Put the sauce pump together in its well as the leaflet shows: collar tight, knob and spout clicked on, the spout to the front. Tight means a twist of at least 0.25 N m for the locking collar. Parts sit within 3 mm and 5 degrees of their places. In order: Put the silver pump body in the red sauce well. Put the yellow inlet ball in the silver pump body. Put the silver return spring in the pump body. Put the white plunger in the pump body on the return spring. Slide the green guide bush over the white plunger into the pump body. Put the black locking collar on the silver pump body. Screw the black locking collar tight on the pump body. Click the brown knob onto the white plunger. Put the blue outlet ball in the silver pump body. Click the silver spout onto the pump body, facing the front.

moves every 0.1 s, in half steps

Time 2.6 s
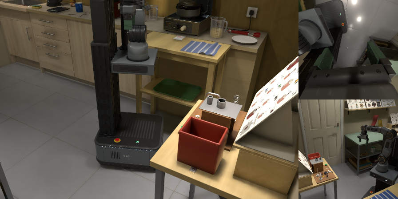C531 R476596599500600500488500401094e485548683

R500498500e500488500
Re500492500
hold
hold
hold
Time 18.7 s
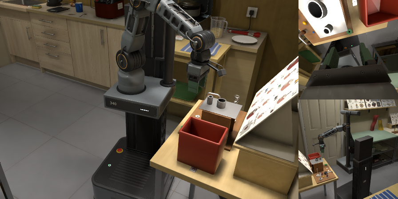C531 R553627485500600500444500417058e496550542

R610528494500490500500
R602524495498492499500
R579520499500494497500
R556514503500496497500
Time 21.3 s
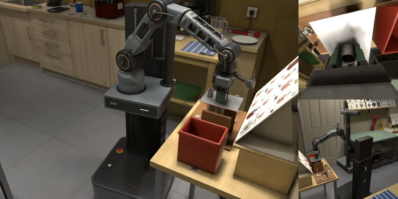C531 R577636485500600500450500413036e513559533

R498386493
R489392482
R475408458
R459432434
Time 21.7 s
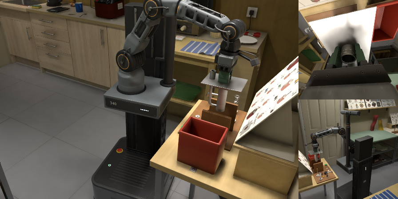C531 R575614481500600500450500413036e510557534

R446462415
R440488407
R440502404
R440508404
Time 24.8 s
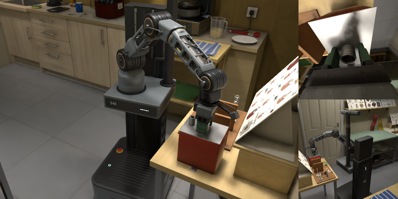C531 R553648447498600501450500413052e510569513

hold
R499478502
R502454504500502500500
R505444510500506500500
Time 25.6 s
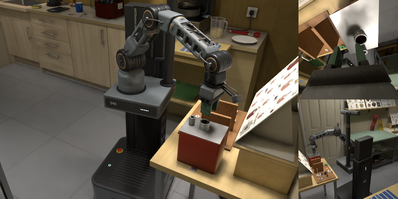C531 R559634458497600503431500427034e509564520

R547510587503558503500
R548520591504562501500
R550520595503562500500
R549520597503562500500
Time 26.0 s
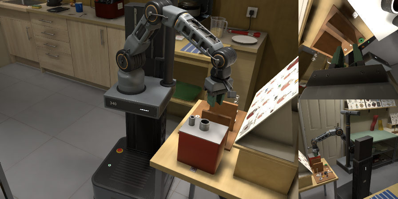C531 R569638478498600505407500464027e511560528

R550516598503562500500
R549518597503562500500
R550516595503562500500
R553518595504562498500
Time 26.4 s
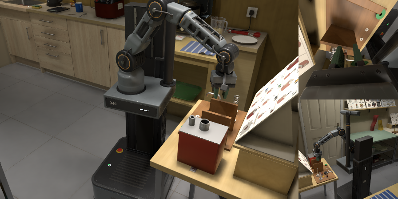C531 R580642498501600507400500509027e513558536

R553520595504562498500
R551524591503562497500
R547532587503560497500
R542550578503554497500
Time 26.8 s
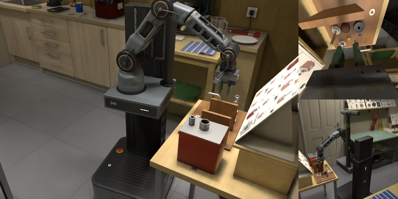C531 R590648517506600507414501551027e517558542

R532570564501542498500
R518588541501526498500
R504592520
R500578506
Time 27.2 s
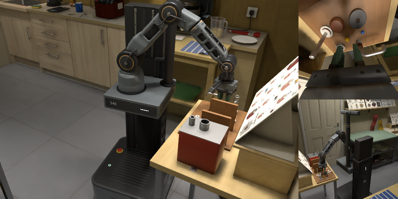C531 R593664525508599507423501564027e525563543

R500554500500500500500
R501528498
hold
hold
hold
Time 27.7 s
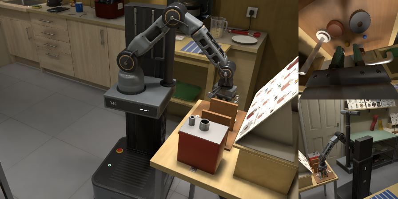C531 R594671525508599507424501564027e529567542

hold
R503520500
R507538501
R507546501
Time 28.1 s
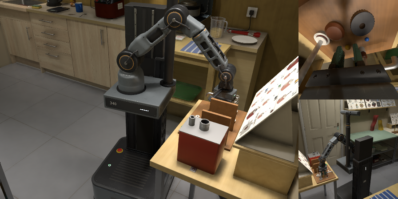C531 R594675525507599507424501564027e531569542

R506542502501500498485
R503532503
R502520501
R502508501
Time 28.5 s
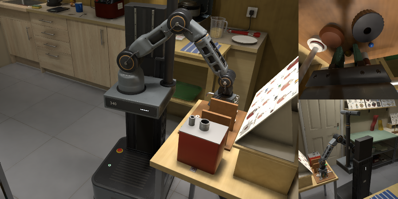C531 R595682525508599507424501564023e535573541

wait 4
R500500500500500500492
hold
hold
R498472499
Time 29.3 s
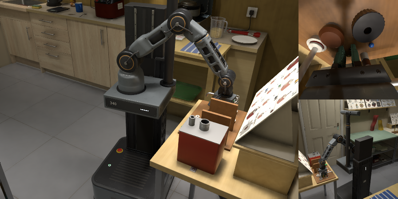C531 R596682526508599507424501564017e535573541

R498440499
R497412497
R495402496
R490398484
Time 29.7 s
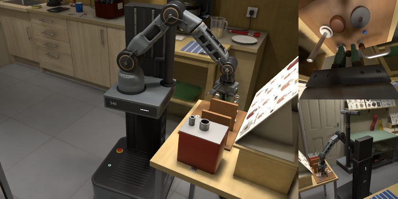C531 R595664525508599507424502564017e527565543

R483402467500498503500
R471418444499496504500
R460436427497496503500
R455456414497496503500
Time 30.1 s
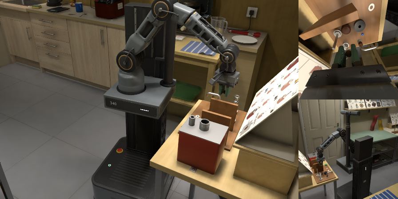C531 R589649514507600507422501563017e518559542

R453470410497494503500
R453480407497492503500
R450484408496494502500
R447484408496494502500
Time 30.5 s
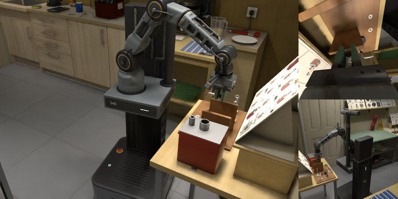C531 R578643493505600505419501559017e513558536

R447482408497494503500
R448480406496494505500
R451482406496494505500
R451480406496494502500
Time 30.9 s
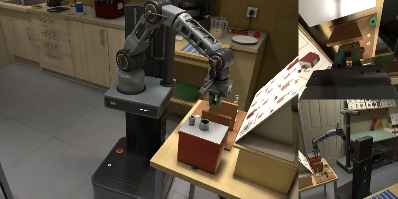C531 R567639473502600503416500555017e510559529

R450480405496494502500
R450480408497494503500
R455484411497494503500
R458490417496494502500
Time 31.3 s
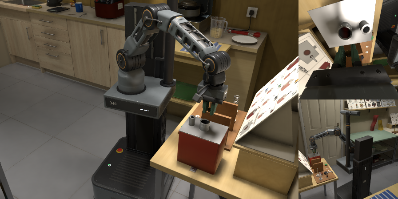C531 R557635453501600501414500551017e508563520

R463496429496496502500
R477510459
R492522485
R500524500
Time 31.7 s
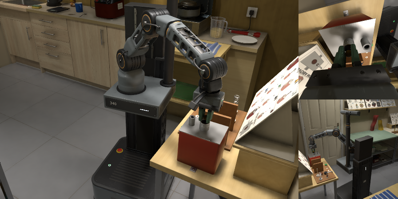C531 R553637446500600500413500550017e508567514

R500520503
R500512503
hold
hold
R500500500500500500515
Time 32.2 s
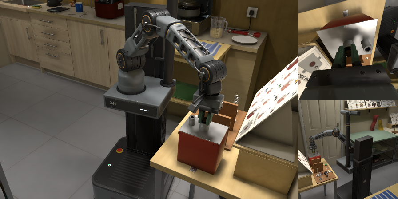C531 R553640446500600500413500550017e508567514

R500500500500498500512
hold
R500500500500500500500
hold
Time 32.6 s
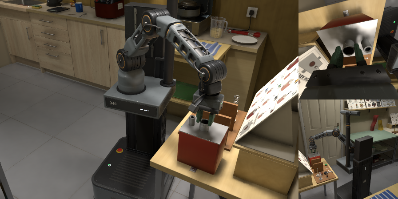C531 R553640446500600500413500549030e508567514

hold
hold
hold
hold
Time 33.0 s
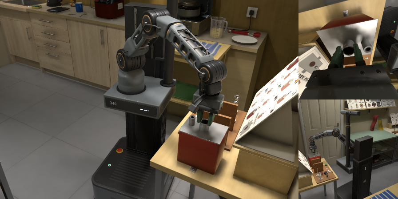C531 R553640446500600500413500549029e508567514

hold
hold
hold
R510484516500492500516
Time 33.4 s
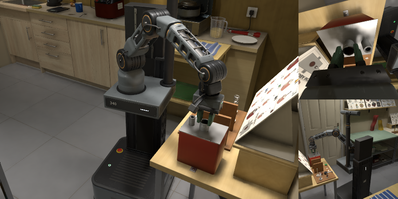C531 R553640446500600500413500549029e508567514

R523474535500480500500
R540484561500466500500
R553506579500456500500
R561514589500452500500
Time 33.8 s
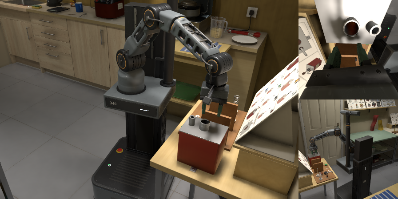C531 R561637457500600500404500529045e510563521

R563514590500450500500
R561514589500450500500
R563514590500450500500
R563514590503450500500
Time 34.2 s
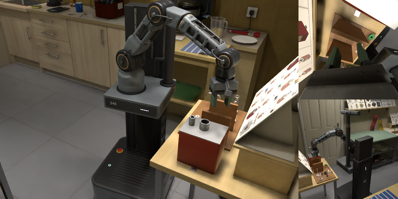C531 R576641479500600499401500488045e514561529

R562516587503450500500
R561516589500452500500
R560514593500452500500
R560514590501450498500
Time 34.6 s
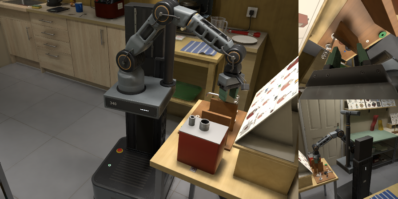C531 R589644498499600500412499453045e519562536

R561516586501450498500
R560514587500450500500
R558514589500452500500
R558514586501452498500
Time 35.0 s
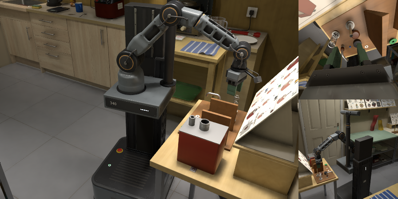C531 R600647515500600499431499427045e526564542

R553518579501456498500
R537526555500470500500
R519532527500486500500
R508522506
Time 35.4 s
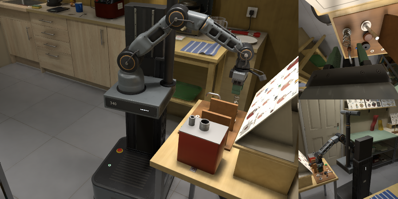C531 R608653527500600500450499413045e533569546

R502506501501498498500
hold
hold
R501520498
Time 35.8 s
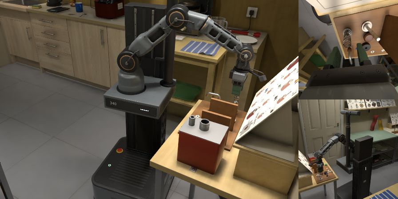C531 R608653527500600500451500413045e533569546

R501538498500502500500
R501546498
R500540500500500500473
R500530500
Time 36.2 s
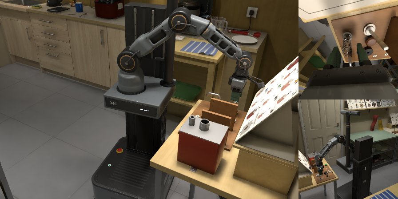C531 R609662527500600500450500413045e536572545

R502520501
hold
hold
hold
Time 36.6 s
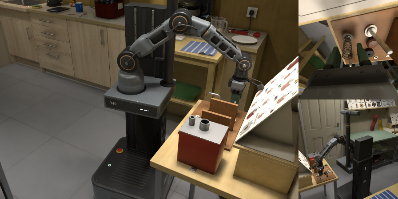C531 R609664527500600500450500413045e537573545

hold
R500500500
hold
hold
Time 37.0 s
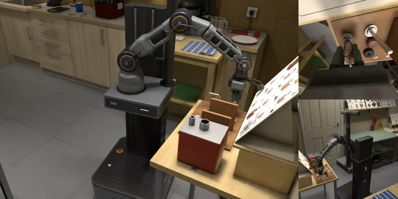C531 R609664527500600500450500413025e537573545

hold
R500470500
R500436503500500500491
R497408503
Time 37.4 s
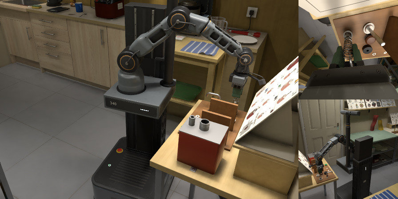C531 R609655527500600500450500413025e535571545

R496398499
R487398481
R477404462
R461424441
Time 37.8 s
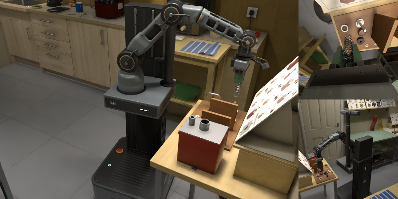C531 R605634522500600500451500413025e527564546

R449444428
R441464418
R439476414
R437482410
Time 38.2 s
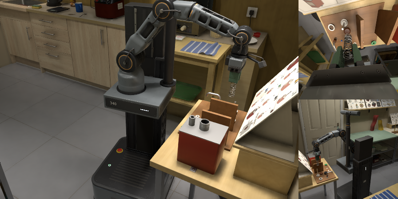C531 R593627504500600500451501413025e519560541

R436482409
R435480410
R435480410
R437480410
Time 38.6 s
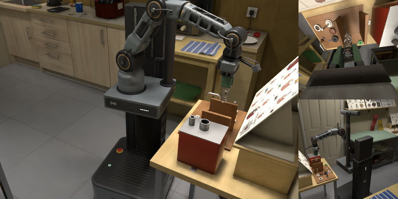C531 R579623485500600500451501413025e513558535

R437480410
R436480412
R436478412
R438478413
